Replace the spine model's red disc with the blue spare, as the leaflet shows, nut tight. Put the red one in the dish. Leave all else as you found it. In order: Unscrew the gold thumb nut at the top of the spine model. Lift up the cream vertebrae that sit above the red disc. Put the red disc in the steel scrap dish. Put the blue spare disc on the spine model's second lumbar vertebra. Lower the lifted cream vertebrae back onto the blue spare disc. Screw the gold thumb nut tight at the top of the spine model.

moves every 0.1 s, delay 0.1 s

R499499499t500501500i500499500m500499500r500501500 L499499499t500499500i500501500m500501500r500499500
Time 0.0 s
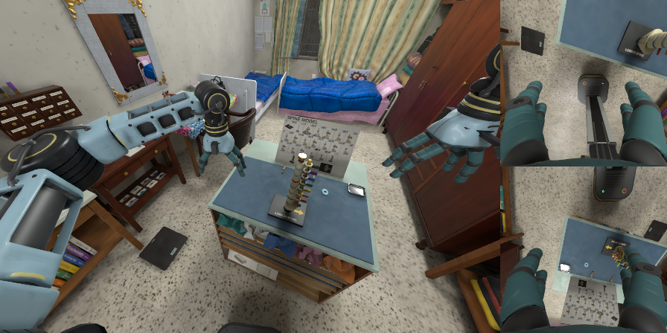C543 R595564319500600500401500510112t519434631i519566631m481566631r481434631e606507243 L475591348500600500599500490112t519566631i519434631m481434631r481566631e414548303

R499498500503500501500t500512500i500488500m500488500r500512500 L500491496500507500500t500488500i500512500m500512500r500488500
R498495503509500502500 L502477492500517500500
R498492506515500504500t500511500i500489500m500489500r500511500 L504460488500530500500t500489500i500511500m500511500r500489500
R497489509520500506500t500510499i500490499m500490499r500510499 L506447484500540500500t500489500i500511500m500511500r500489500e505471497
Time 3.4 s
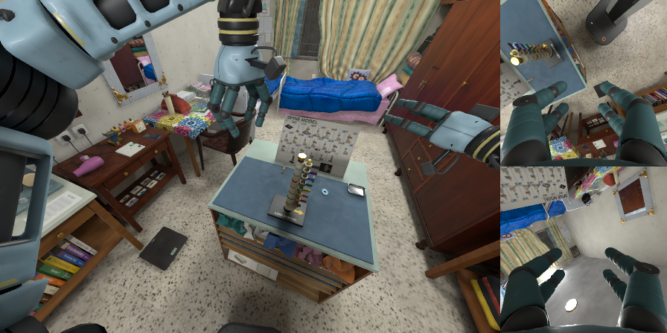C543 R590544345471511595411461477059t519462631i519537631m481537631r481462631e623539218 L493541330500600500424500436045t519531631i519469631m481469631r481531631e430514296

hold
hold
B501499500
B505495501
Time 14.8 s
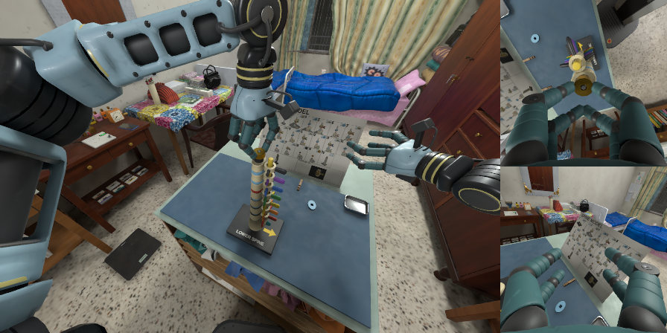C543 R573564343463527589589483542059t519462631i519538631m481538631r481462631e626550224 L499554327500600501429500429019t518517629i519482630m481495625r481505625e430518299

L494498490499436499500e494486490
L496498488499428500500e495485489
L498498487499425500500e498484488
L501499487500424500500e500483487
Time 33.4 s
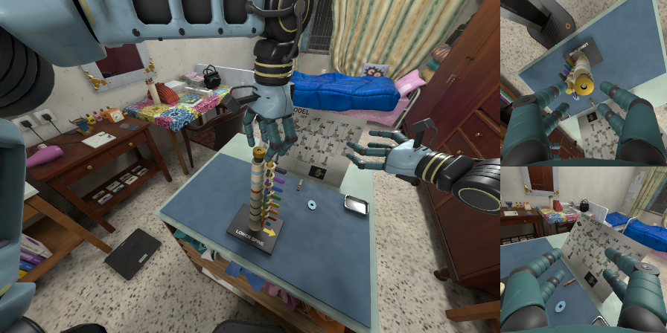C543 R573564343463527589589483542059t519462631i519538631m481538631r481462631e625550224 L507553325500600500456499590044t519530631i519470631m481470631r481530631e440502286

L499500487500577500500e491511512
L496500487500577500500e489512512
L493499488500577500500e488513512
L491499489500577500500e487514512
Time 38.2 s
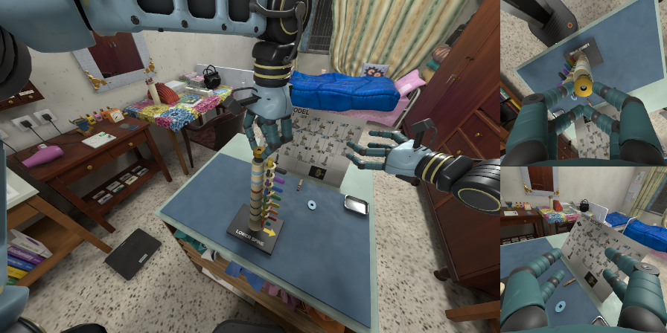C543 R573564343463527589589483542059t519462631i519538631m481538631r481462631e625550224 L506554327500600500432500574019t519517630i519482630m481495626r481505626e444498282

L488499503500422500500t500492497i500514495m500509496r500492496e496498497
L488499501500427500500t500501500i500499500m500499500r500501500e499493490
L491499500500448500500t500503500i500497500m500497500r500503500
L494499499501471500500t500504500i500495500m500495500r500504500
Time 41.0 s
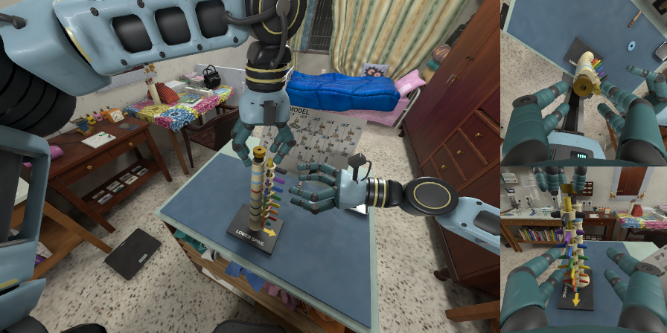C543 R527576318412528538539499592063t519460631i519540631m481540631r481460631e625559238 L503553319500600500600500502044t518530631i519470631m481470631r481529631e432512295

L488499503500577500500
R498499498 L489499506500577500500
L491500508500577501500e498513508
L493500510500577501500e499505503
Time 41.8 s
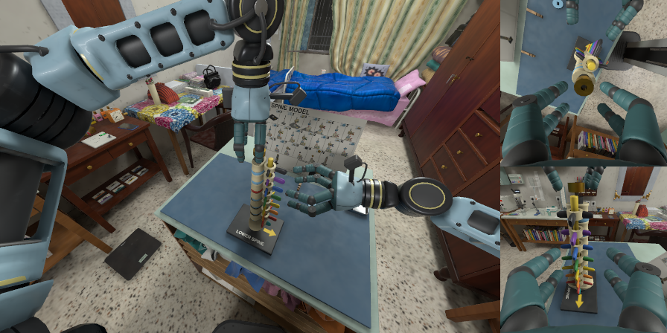C543 R526577317411528536537499593063t519460631i519540631m481540631r481460631e624560239 L498553324500600500482500402044t518530631i519471631m481470631r481529631e429520299

L504500507500564500500t500488500i500511500m500512500r500489500
L502500504500540500500t500496499i500507499m500507499r500493499
Lt500484493i500524489m500523489r500476489
L499500500t500471483i500542471m500540472r500460472
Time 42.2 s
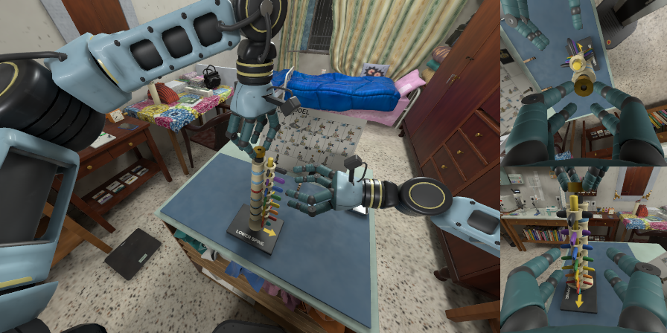C543 R526577317411528536537499593063t519460631i519540631m481540631r481460631e624560239 L499553327500600500425500434023t519520631i519481631m481483630r481517630e431522301

Lt500464475i500549457m500544460r500455460
Lt500466477i500548459m500534470r500467470
L499499499500496500500t500464477i500549457m500535469r500466469
L497498496500476500500t500464477i500550456m500535468r500465468
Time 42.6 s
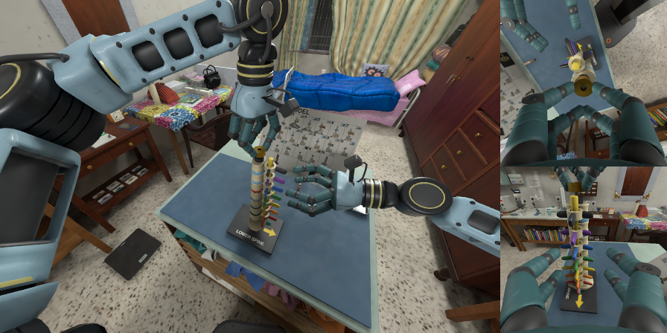C543 R526577317411528536537499593063t519460631i519540631m481540631r481460631e624560239 L500554327500600500424500435019t519517629i519482630m481495625r481504624e432522301

L495498493500454500500i500550455
L494498490500435500500e491488492
L495498488500428500500i500550456r500465468e491485490
L497498488500425500500t500465478i500549458m500535469r500466469e494484490
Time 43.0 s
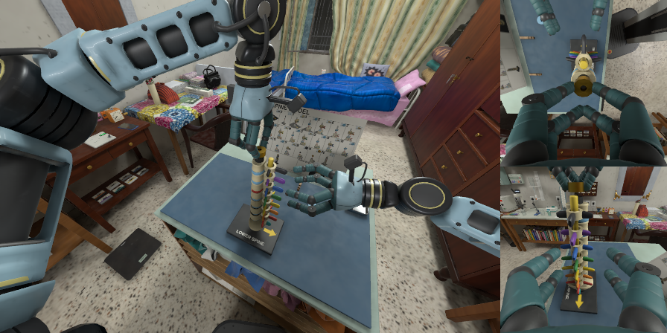C543 R526577317411528536537500593063t519460631i519540631m481540631r481460631e625560239 L498553325500600500465500406018t518517629i519482630m481495625r481504625e430520300

L500499487500425499500e496485490
L502499488500425499500e499485490
L504498489500425499500e502484489
L507498490500426500500t501466479i500549459m500534470r500466471e506484489
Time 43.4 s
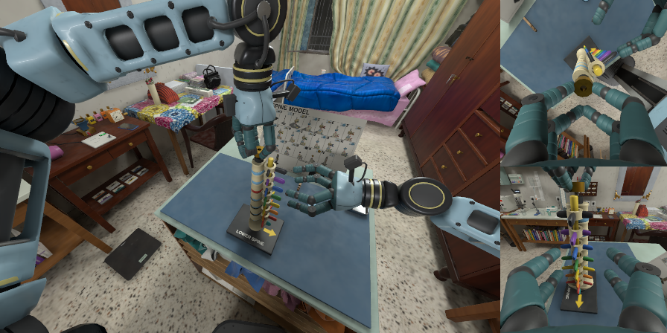C543 R526577317411528536537500593063t519460631i519540631m481540631r481460631e624560239 L499554321500600500548500412018t518517629i519482630m481495625r481504625e428515296

L508498492500426500500e508483489
L510499494500426499500e511483489
L510499496500425499500e512484488
L511499499500425499500t499466480i500548460m500533471r500467471e514484488
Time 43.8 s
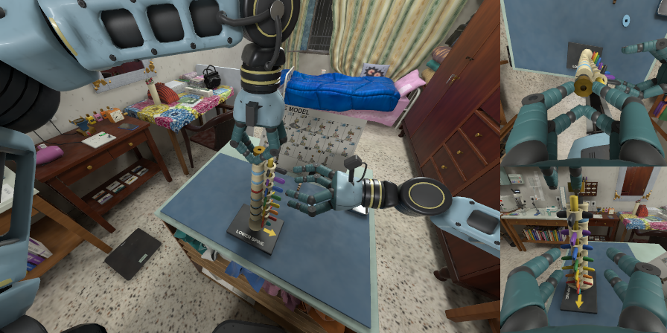C543 R526577317411528536537499593063t519460631i519540631m481540631r481460631e624560239 L502554319500600500598500479018t519517629i519482630m481495625r481504626e430510293

L510498502500426500500e516485488
L510498504500426500500e517486488
L508499506501426500500t500467481i500548462m500533472r500468472e517487488
L507499507501426500500i500547462m500532472e516488488
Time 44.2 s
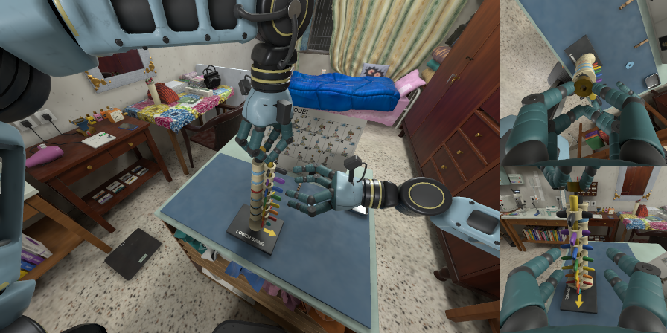C543 R526577317411528536537500593063t519460631i519540631m481540631r481460631e624560239 L505553320500600499580501560018t518517629i519482630m481495626r481504626e435504289

L504499509501426500500t501474488i500539475m500526481r500474481e516489488
L502499510501426500500t500491497i500515494m500510495r500490495e515490488
L500499510501429500500t500501500i500499500m500499500r500501500e514492488
L499499507501449500500t499503500i500497500m500497500r500503500e510494492
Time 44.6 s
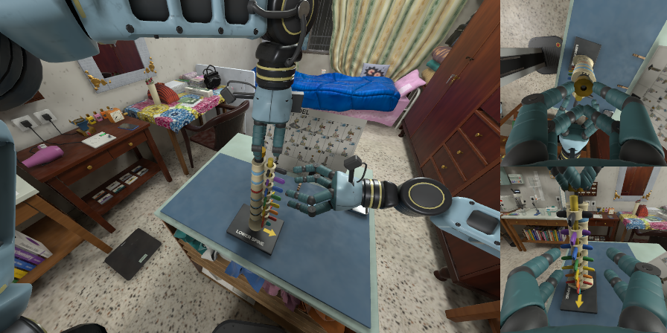C543 R526577317411528536537500593063t519460631i519540631m481540631r481460631e624560239 L507553323500600500507500600020t518518630i519482630m481495626r481505626e441500285

Lt500505500i500495500m500496500r500505500e506497495
Lt500512500i500489500m500483503r500517503
Lt500512501i500489501m500481504r500519504
Lt500506501i500493501m500482504r500517504
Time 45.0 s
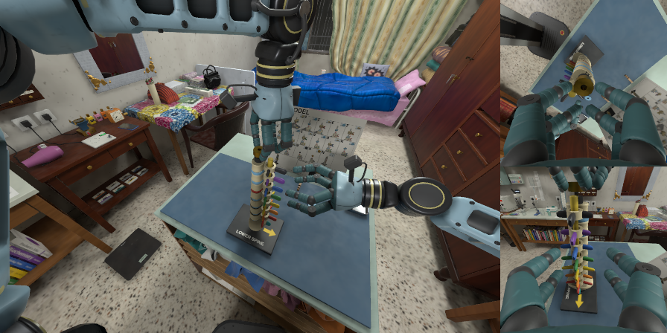C543 R526577317411528536537500593063t519460631i519540631m481540631r481460631e624560239 L507553325500600500474500596036t518526630i519474630m481486628r481514628e443499282

L498499499500500500500m500489502r500511502
L497498499500504497500t500509500i500490500m500484501r500516501
L496495498501510493500t500511501i500489500m500486501r500515501
L493493498501518487500
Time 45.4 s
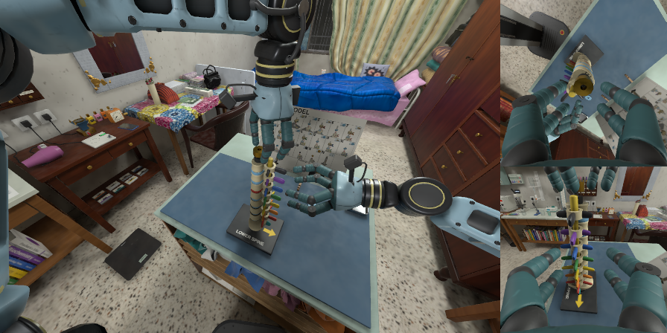C543 R526577317411528536537500593063t519460631i519540631m481540631r481460631e624560239 L507553325501600500475500597052t518534631i519466631m481468631r481532631e443499282

L490493498500524482500t500504500i500495500m500494500
L488495499499527478500m500497500
L487499499497528476500
L486502500496528474500
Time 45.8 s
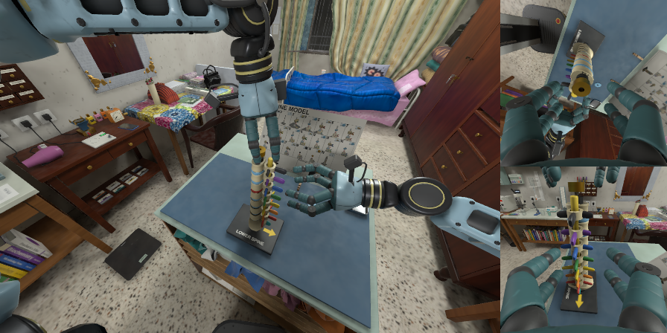C543 R526577317411528536537499593063t519460631i519540631m481540631r481460631e624560240 L505551324521598497502502600065t518541631i519459631m481460631r481540631e431501284

L486505501495528473500
L486508502494525472500
L487512502492521471500
L487518502490515469500
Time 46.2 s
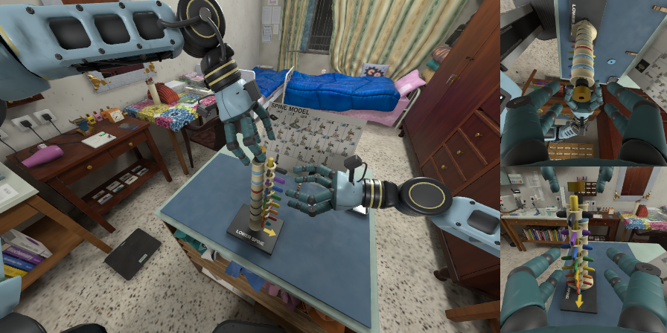C543 R526577317411528536537500593063t519460631i519540631m481540631r481460631e625560239 L502553324547586482534502594065t518541631i519459631m481459631r481541631e415512289

L489523503487509467500e467550510
L490528503485505466500
L491531503484502466500
L494532501484500467500
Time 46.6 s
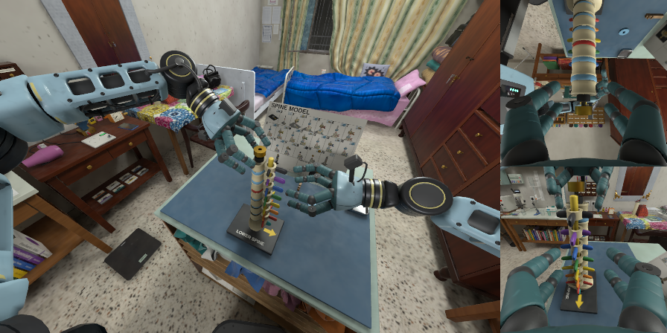C543 R526577317411528536537500593063t519460631i519540631m481540631r481460631e625560239 L499560325572560464545500589065t518541631i519459631m481459631r481541631e404528293

L498533500484500468500
L503531498485500470500
L506529496486500472500
L508525495488499477500
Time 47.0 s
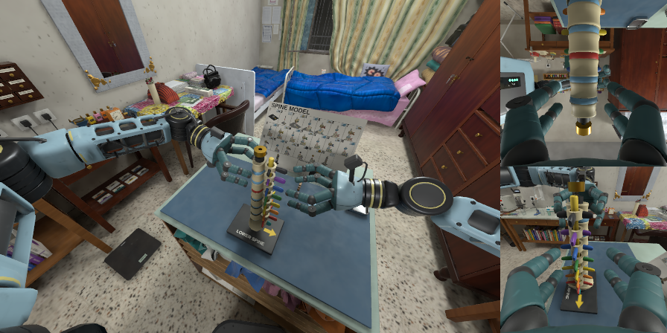C543 R526577317411528536537499593063t519460631i519540631m481540631r481460631e625560239 L499569325587524456545499589065t518541631i519459631m481459631r481541631e398546294

L507519495490499482500
L505513496494499488500
L503507497497500493500
hold
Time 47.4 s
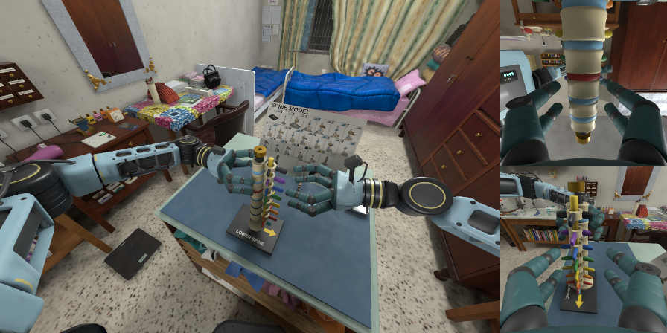C543 R526577317411528536537499593063t519460631i519540631m481540631r481460631e625560239 L501575324590501456544500590065t518541631i519459631m481459631r481541631e399558295

L500500498
hold
hold
Lt500495500i500505500m500505500r500495500
hold
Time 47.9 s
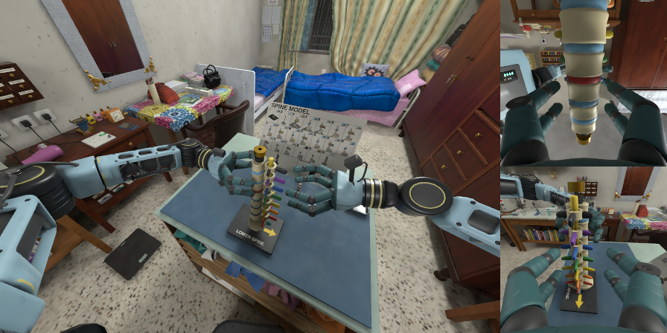C543 R526577317411528536537499593063t519460631i519540631m481540631r481460631e625560239 L502576324590499455545499590065t518541631i519459631m481459631r481541631e399559295

Lt500495500
Lt500495500i500505500m500505500r500495500
Lt500495500i500505500m500505500r500495500
Lt500495500i500505500m500505500r500495500
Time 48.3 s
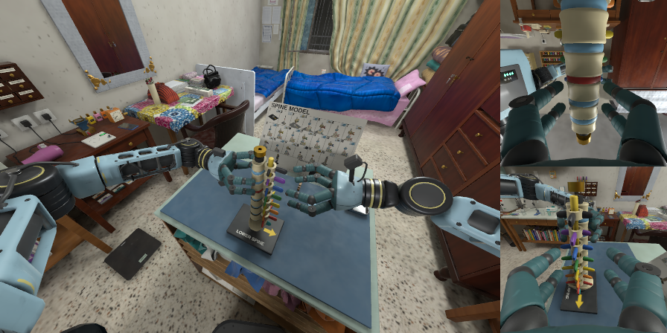C543 R526577317411528536537499593063t519460631i519540631m481540631r481460631e625560239 L502576324590500455545499590053t518534631i519465631m481465631r481535631e399559295

Lt500495500i500505500m500505500r500495500
Lt500495500i500505500m500505500r500495500
Lt500495500i500505500m500505500r500495500
Lt501500500i500502500m500505500r500494500
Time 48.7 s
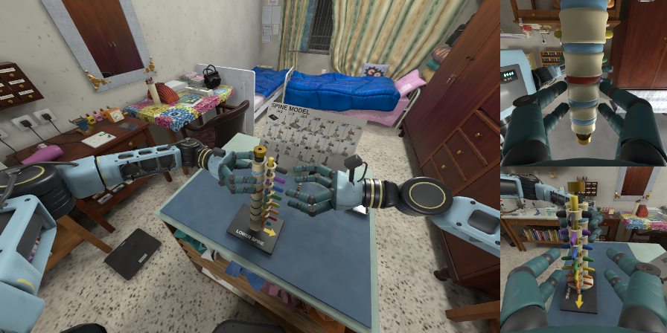C543 R526577317411528536537499593063t519460631i519540631m481540631r481460631e625560239 L502576324590500455545499590043t518529631i519470631m481470631r481530631e399559295

Li500500499m500501500r500494500
L499498499t500494499i500510498m500509498r500491498
L499496499t500486497i500520495m500518495r500483495
L499494499t500481495i500527492m500527491r500475491
L500493499e501495501
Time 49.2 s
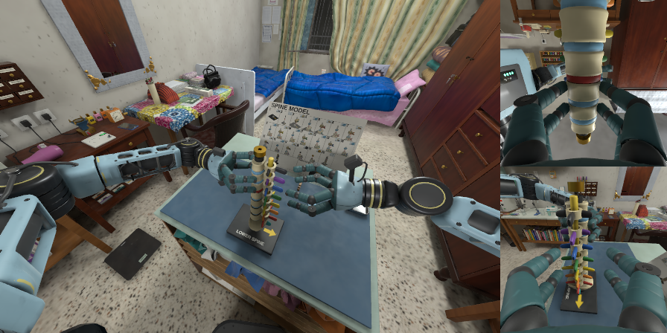C543 R526577317411528536537500593063t519460631i519540631m481540631r481460631e625560239 L501575324590500455545499590040t519528631i519471631m481472631r481527631e399559295

L499493499e501495501
L499495499t500484495e502495502
L499496499
hold
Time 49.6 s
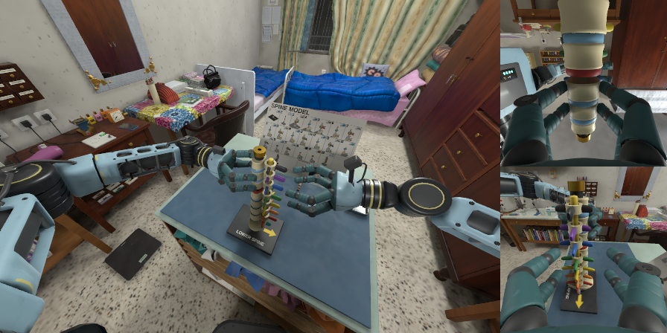C543 R526577317411528536537500593063t519460631i519540631m481540631r481460631e625560239 L501574324590500455545499590039t519527631i519471631m481473631r481526631e399558295

hold
hold
L499495498
L499490498
L499483498
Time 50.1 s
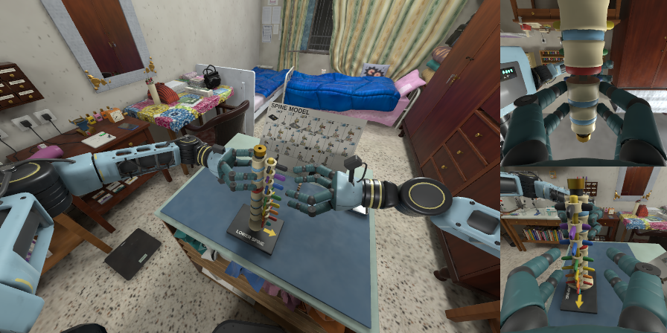C543 R526577317411528536537500593063t519460631i519540631m481540631r481460631e625560239 L502573324590500455545499590039t519527631i519471631m481473631r481526631e399557295

L499477499
L499471499
L499467499
L499465498
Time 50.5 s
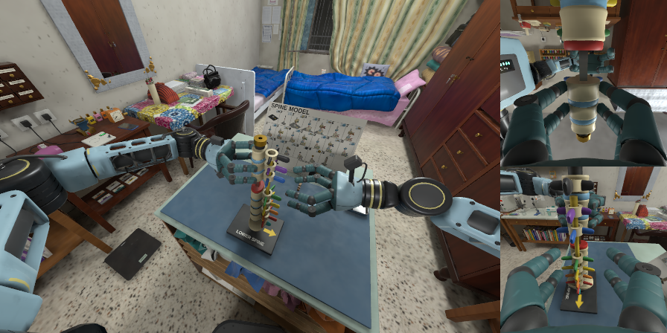C543 R526577317411528536537499593063t519460631i519540631m481540631r481460631e625560239 L501565324590500456544499590039t519527631i519471631m481473631r481526631e398555295

L499463499
L499463499
L499465499
L498469499
